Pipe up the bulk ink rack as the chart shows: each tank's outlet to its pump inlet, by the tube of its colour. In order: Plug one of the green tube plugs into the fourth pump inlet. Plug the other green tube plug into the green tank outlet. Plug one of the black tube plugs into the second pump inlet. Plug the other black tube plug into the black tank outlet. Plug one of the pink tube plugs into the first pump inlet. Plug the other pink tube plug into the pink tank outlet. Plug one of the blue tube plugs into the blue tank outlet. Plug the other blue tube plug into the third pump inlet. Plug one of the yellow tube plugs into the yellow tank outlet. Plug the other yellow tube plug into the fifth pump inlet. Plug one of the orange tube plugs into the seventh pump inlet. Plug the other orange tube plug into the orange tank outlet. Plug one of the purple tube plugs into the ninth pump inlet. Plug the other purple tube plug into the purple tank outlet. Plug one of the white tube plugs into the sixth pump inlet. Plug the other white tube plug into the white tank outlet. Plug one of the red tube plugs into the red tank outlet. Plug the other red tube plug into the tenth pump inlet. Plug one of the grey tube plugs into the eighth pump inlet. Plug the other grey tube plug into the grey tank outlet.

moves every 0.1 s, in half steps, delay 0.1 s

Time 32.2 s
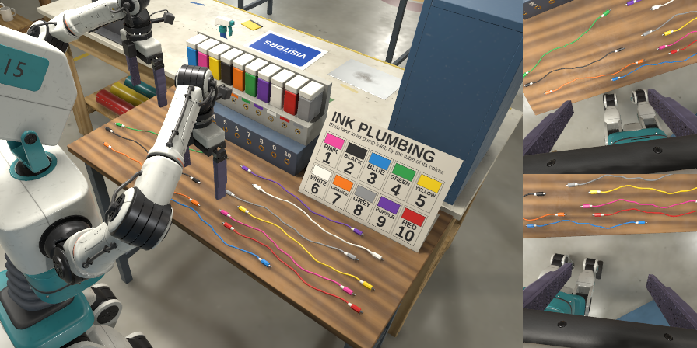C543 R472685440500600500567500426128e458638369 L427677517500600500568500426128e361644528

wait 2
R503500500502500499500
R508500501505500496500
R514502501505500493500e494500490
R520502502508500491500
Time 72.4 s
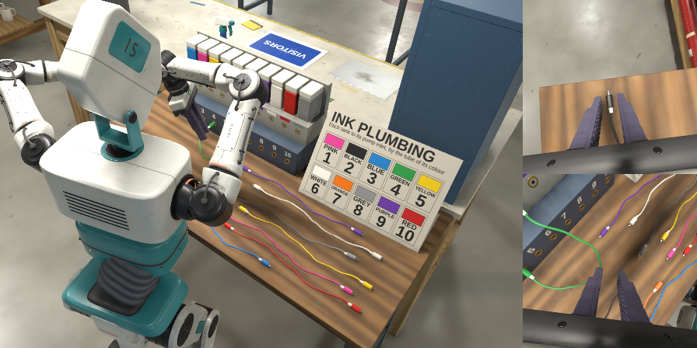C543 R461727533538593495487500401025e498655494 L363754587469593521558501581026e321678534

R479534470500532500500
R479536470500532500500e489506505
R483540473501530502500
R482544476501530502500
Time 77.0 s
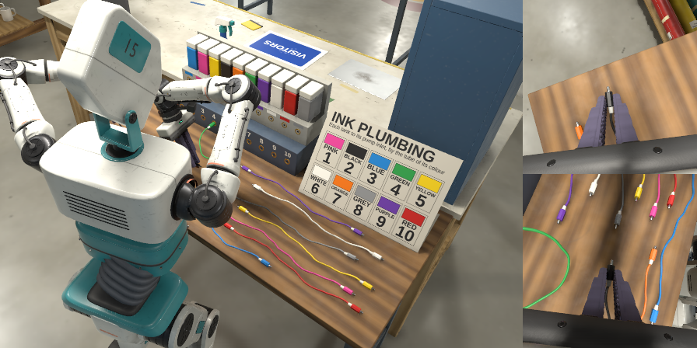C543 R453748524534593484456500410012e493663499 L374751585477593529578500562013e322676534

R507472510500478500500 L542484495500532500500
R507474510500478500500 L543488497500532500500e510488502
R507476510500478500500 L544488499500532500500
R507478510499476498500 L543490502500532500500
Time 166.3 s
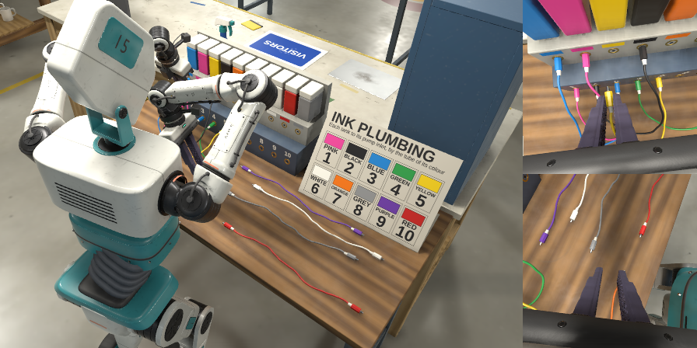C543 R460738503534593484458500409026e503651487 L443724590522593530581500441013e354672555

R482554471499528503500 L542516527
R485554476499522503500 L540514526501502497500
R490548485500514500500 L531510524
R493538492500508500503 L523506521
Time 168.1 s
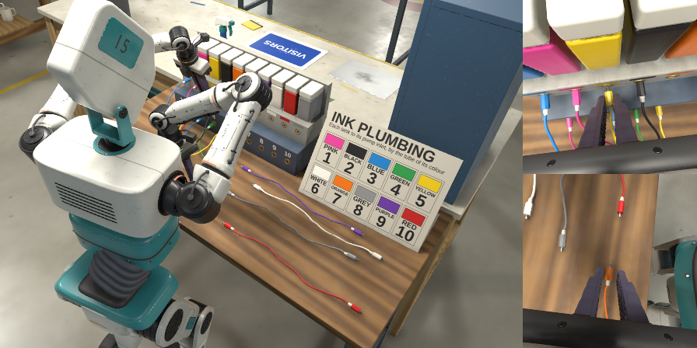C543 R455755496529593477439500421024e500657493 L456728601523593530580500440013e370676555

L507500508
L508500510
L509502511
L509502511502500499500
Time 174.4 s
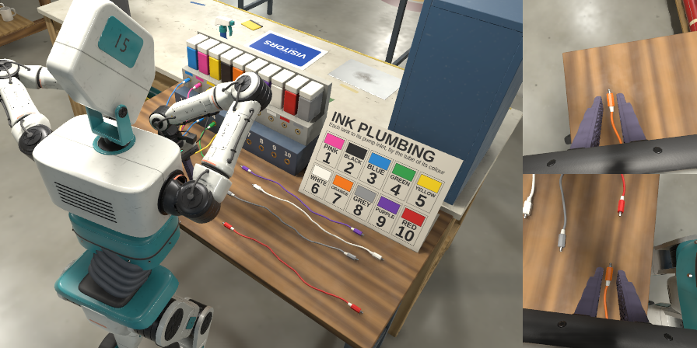C543 R455756496529593477439500421024e499658494 L368756563471593523561500579024e314683543

R501532497 L499534498
R501528497 L500530500
R500520500500500500500 L500522500
R501510502 L499512503
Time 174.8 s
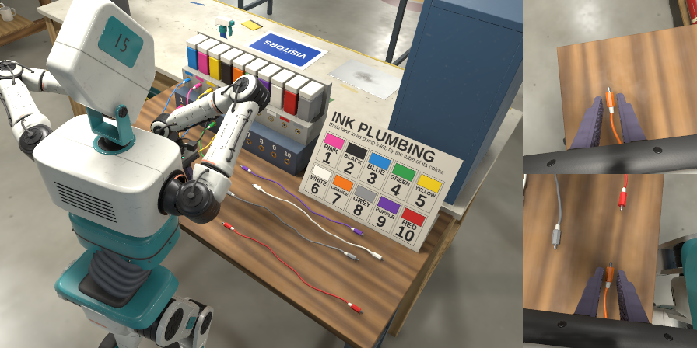C543 R456763495530593477439500421024e498661497 L368763563470593523561500579024e315685544

R500504500
L500500500
hold
hold
R500500500500500500476 L500500500500500500475
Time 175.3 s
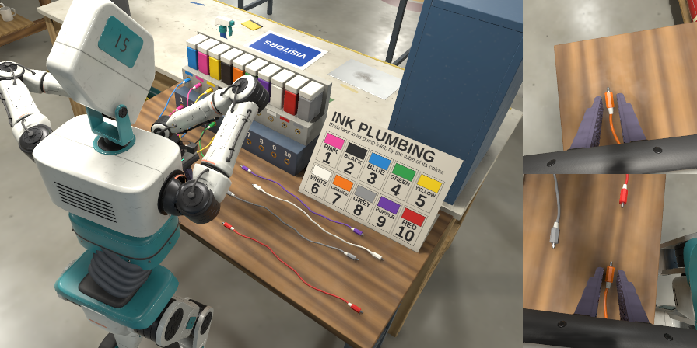C543 R456764496530593477439500421024e498662497 L368765563471593523561500579024e315685544

hold
hold
hold
hold
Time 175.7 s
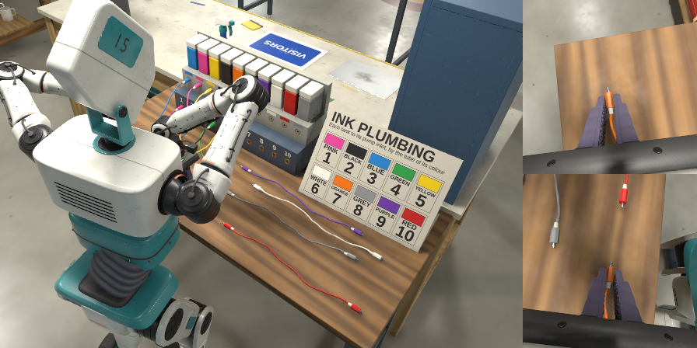C543 R456764496530593477439500421013e498662497 L368765563471593523561500579013e315685544

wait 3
R500492500 L500490500
R500480500e499484489 L500478500
R502460504500496500500 L502458499500504500500
R504440507500490500500 L506442499500508500500
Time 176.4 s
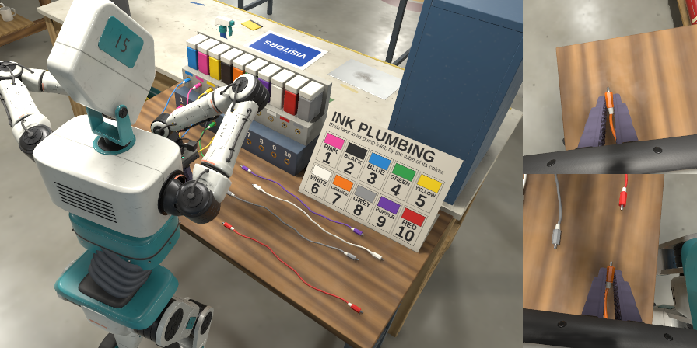C543 R456761496530593477439500420013e498660496 L368761563471593523561500579013e314685544

R508428510500482500500 L515432498498512501500
R514424513499476498500 L525428495499518503500e513464499
R517432518499470498500 L529432495501522502500
R521442521499468498500 L529442495500522500500
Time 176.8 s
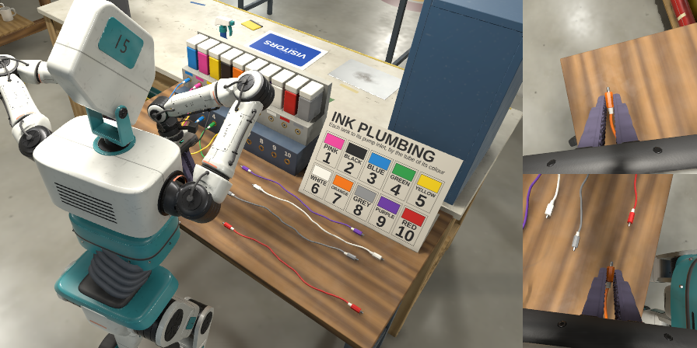C543 R458745498533593482452500412013e501654490 L372746563473593526570500571013e315679543

R522452522499468498500 L529454495500524500500
R521460525500468500500 L531460494498524501500
R522466527500468500500e515490482 L532464496498524501500
R523470529500470500500 L531468499500526500500
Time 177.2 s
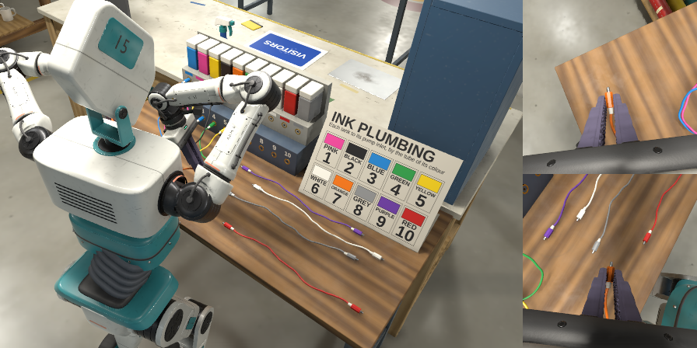C543 R462735504536593491476500403013e505651485 L379735561478593530582500557013e318674543

R523472529500470500500 L531474499500526500500
R522476527499468498500 L533476498500526500500
R524480530501468497500 L534478499500526500500
R523484533502468499500 L532478500499526498500
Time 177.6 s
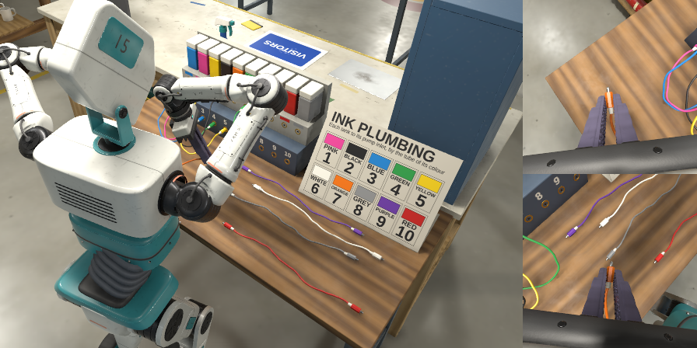C543 R467729510538593500500499400013e509651482 L386729561485593534592501539013e321670544

R526488534500468500500 L535480501499526498500e509486500
R527490533500468500500 L537482500502528499500
R528492535500468500500 L537484500502528499500
R529496536500468500500 L538486502500528500500
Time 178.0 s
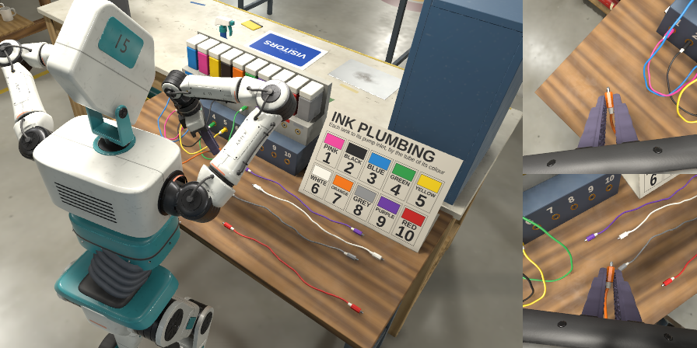C543 R473726517536593509525500403013e515653479 L394725561493593537598500519013e324668544

R529500541500468500500 L537486505500528500500
R530502543502468499500e524516485 L541486505500528500500
R531506544502468499500 L544486505500530500500
R533512548500468500500 L544488505500530500500
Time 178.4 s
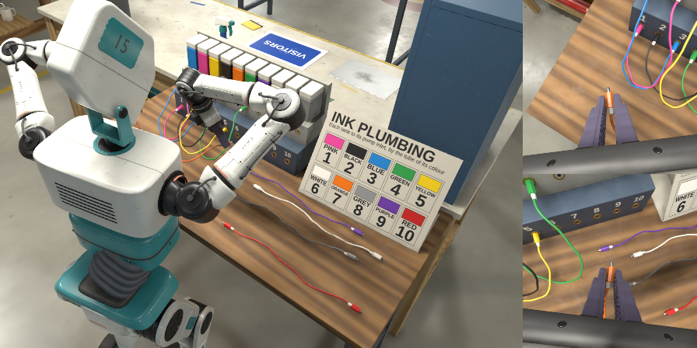C543 R480727527533593518548500412013e521657476 L403722562501593537600501497013e328667545

R536522549500470500500 L545490507499532498500
R538530552502470499500 L546490509499532498500e515496506
R535538556502470499500 L546492509502530499500
R534548557500472500500 L544494510502530499500
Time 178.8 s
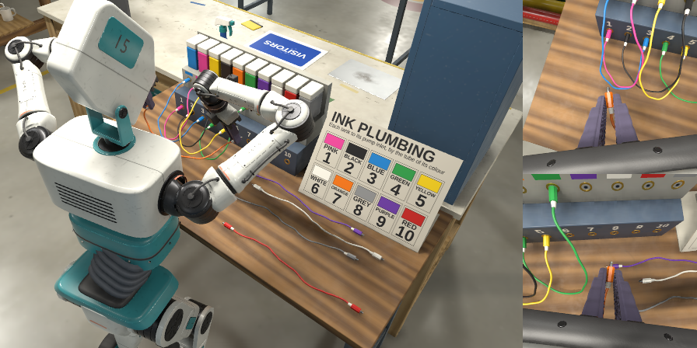C543 R488732538528593525567500426013e527664474 L413719564510593536596500473013e332666547

R528558555500476500500 L540498510500526500500
R522562552503482501500 L535498510500522500500
R513558543503490501500 L524498507500516500500
R503550535500494500500e493520520 L515500503499510498500
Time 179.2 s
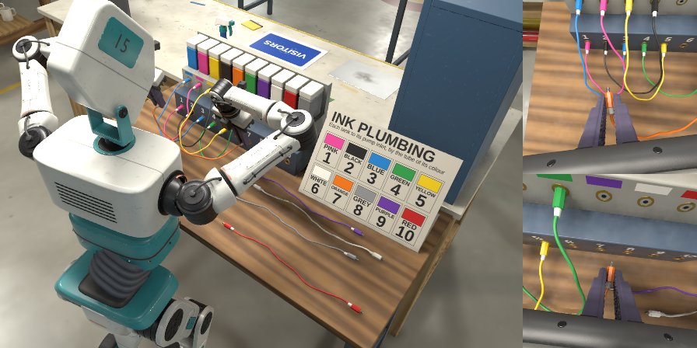C543 R494745550523593529578500438013e530673476 L422719566516593533590501456013e336667549

R495540528 L508500502
R489530522 L504500503502502499500
R490518515
R491508509
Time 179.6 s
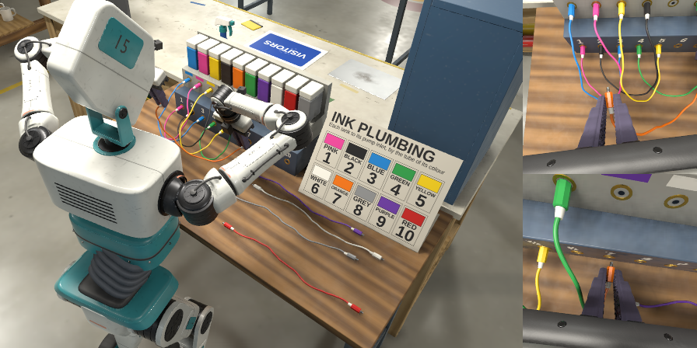C543 R493753555523593529579499439013e528677481 L423719567518593533588500452013e337668549

hold
R498500501 L497500499498500501500
hold
L500500500
